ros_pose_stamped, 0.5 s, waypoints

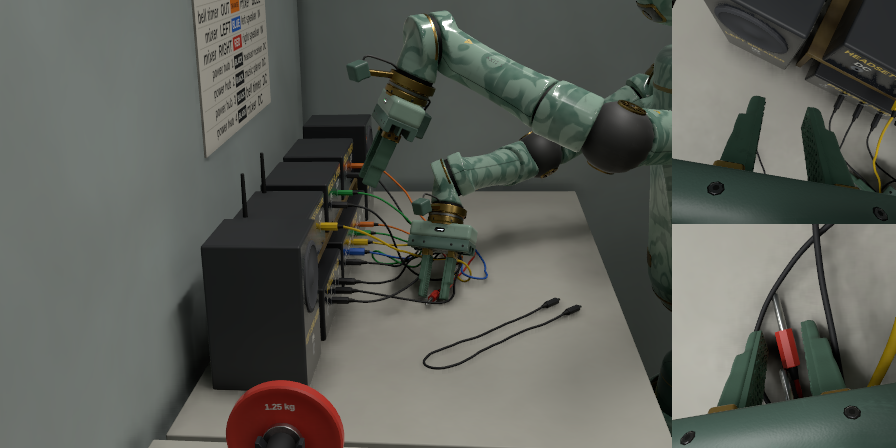R 539 215 16, 11 49 -87, 97 -23 0, 28. L 605 441 285, 42 14 -90, 31 -95 0, 30. Base. Camera 366 1735 622, 21 -93 -30, -98 -21 -4
right_pose: {position: {x: 0.5394, y: 0.2149, z: 0.0164}, orientation: {x: -0.759, y: -0.597, z: -0.202, w: 0.161}}
right_gripper: {position: 0.0279}
left_pose: {position: {x: 0.6049, y: 0.4409, z: 0.2850}, orientation: {x: -0.962, y: -0.152, z: -0.222, w: 0.035}}
left_gripper: {position: 0.0305}
base: {forward: 0.0000, left: 0.0000, turn_left: 0.000}

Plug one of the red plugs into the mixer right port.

right_pose: {position: {x: 0.5385, y: 0.2128, z: 0.0161}, orientation: {x: -0.759, y: -0.597, z: -0.203, w: 0.161}}
right_gripper: {position: 0.0188}
left_pose: {position: {x: 0.6050, y: 0.4409, z: 0.2848}, orientation: {x: -0.963, y: -0.152, z: -0.222, w: 0.035}}
